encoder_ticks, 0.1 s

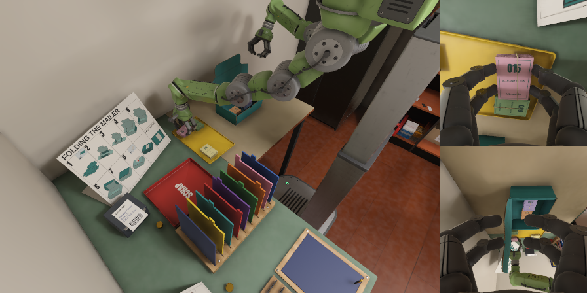R joints 15 22 47 30 81 -135 -138, 605 -207 1011, -1 50 -86, -100 -2 0, 28, tips 19 -22 130, 18 22 131, -18 22 130, -18 -22 131. L joints 17 33 16 32 29 -95 -159, 599 353 827, 0 0 -100, 99 15 0, 47, tips 19 32 146, 18 -31 146, -18 -31 146, -18 32 146. Torso joints 807. Base. Camera -127 839 1680, 46 -47 -76, -72 -70 0
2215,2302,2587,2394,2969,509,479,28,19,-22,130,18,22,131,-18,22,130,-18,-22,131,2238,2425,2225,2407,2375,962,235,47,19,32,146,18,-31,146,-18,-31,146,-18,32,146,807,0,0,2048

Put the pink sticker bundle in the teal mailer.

2215,2301,2588,2394,2969,509,479,28,19,-23,131,18,22,131,-18,22,130,-18,-22,131,2234,2336,2358,2467,2441,822,331,32,19,19,143,18,-12,141,-18,-12,141,-18,13,142,807,0,0,2048
